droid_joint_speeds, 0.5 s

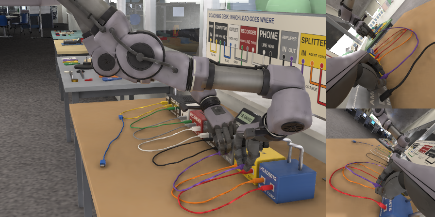R joints 41 2 43 49 -99 -106, 533 -151 910, -6 22 -97, -26 94 22, 7, tips 15 36 124, 21 57 125, 5 58 125, -12 43 55, -28 40 51. L joints 19 -1 67 48 -71 -92, 531 113 846, 22 -18 -96, -19 96 -22, 10, tips 15 -35 124, 22 -61 125, 5 -58 124, -12 -43 55, -28 -40 51. Torso joints 603. Base. Camera 296 -1055 1291, 4 97 -26, 100 -4 0

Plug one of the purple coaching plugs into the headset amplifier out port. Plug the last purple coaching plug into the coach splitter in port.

[0.00, 0.00, 0.01, 0.00, 0.00, 0.00, 1.00, 0.000, 0.000, 0.000, 0.000, 0.000, 0.000, 0.000, 0.000, 0.000, 0.000, 0.000, 0.000, 0.000, 0.000, 0.000, -0.02, 0.00, 0.02, 0.00, 0.01, 0.00, 0.82, 0.000, 0.006, 0.000, 0.000, -0.002, 0.000, 0.000, -0.005, 0.002, 0.000, 0.004, 0.015, 0.002, 0.005, 0.011, 0.000, 0.000, 0.000, 0.000]
